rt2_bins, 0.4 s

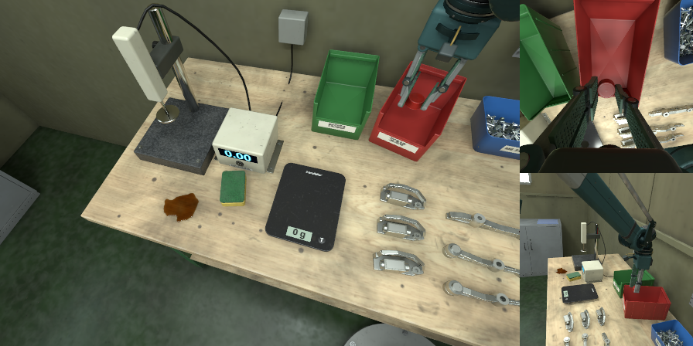R 727 -222 161, 0 2 -100, -88 -48 -1, 38. Camera 449 317 658, 48 -17 -86, -46 -89 -8

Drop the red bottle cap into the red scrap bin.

0 128 116 77 127 129 124 168
